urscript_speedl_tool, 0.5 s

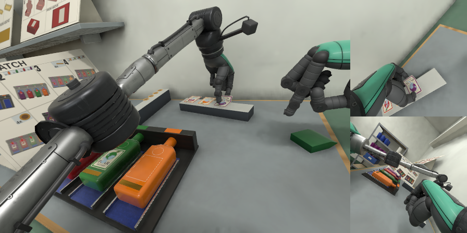R 166 138 242, -52 82 26, -73 -58 36, 0, tips 21 44 80, 18 47 124, 6 44 75, -10 40 67, -22 39 60. L 114 199 484, -19 96 -23, -59 -30 -75, 20, tips 15 -22 124, 16 -71 125, 6 -44 73, -10 -40 65, -22 -39 59. Base. Head 29 7. Camera 253, -8 44 90, 98 18 0

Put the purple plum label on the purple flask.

speedl(in_tool([0.000, 0.000, 0.000, 0.00, 0.00, 0.00]), a=5) # right
rq_move(255) # right
set_thumb([0.000, 0.000, 0.000]) # right
set_index([0.000, 0.000, 0.000]) # right
set_middle([0.000, 0.000, 0.000]) # right
set_ring([0.000, 0.000, 0.000]) # right
set_little([0.000, 0.000, 0.000]) # right
speedl(in_tool([-0.001, -0.008, 0.000, 0.04, 0.00, 0.02]), a=5) # left
rq_move(205) # left
set_thumb([0.000, -0.004, 0.000]) # left
set_index([-0.002, 0.002, 0.000]) # left
set_middle([0.000, 0.000, 0.002]) # left
set_ring([0.000, 0.000, 0.002]) # left
set_little([-0.001, 0.001, 0.002]) # left
set_base([0.000, 0.000, 0.000])
set_head([0.00, 0.00])
